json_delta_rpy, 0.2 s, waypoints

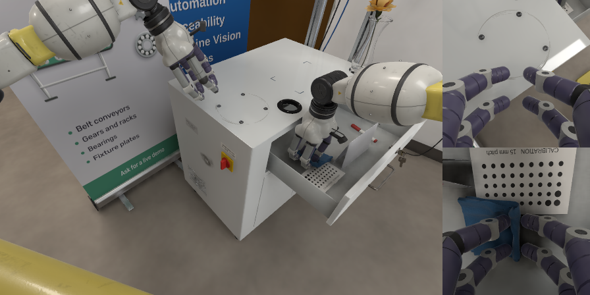R 877 -130 679, 5 -4 -100, -82 57 -6, 16, tips 29 -21 235, 29 21 235, -29 21 235, -29 -21 235. L 848 288 951, 17 -47 -87, -94 -35 0, 22, tips 30 24 234, 29 -24 235, -29 -24 235, -29 24 235. Camera 149 23 1398, 67 20 -71, 29 -96 0

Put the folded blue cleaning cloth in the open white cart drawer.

{"right": {"position": {"x": 3.8, "y": -3.3, "z": -0.3}, "rotation": {"roll": -0.1, "pitch": -0.6, "yaw": -0.2}, "grip": 0.00, "thumb": {"thumb_x": 0.5, "thumb_y": 8.3, "thumb_z": -0.1}, "index": {"index_x": 0.0, "index_y": -9.6, "index_z": 0.1}, "middle": {"middle_x": 0.0, "middle_y": -8.4, "middle_z": 0.1}, "ring": {"ring_x": 0.0, "ring_y": 7.9, "ring_z": 0.0}}, "left": {"position": {"x": -0.3, "y": 0.2, "z": 0.7}, "thumb": {"thumb_x": 0.0, "thumb_y": 0.1, "thumb_z": 0.0}, "index": {"index_x": 0.0, "index_y": -0.2, "index_z": -0.4}, "middle": {"middle_x": 0.0, "middle_y": -0.7, "middle_z": 0.2}, "ring": {"ring_x": 0.0, "ring_y": -0.1, "ring_z": 0.0}}}
